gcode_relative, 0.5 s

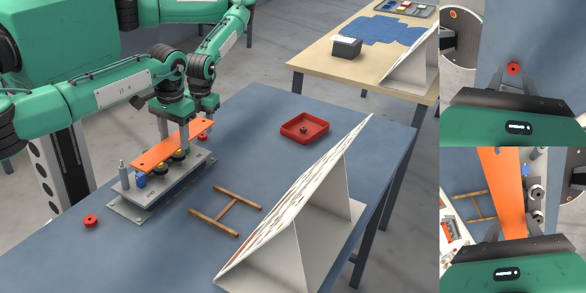R 529 -33 162, 1 0 -100, -100 -1 -1, 55. L 432 196 48, 1 0 -100, 98 19 1, 42. Base. Camera 1102 -624 713, -48 66 -57, 81 59 -1

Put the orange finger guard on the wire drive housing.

T1 G91 G1 X-61.4 Y-0.8 Z-4.3 A0.0 B0.0 C0.0 S43.9
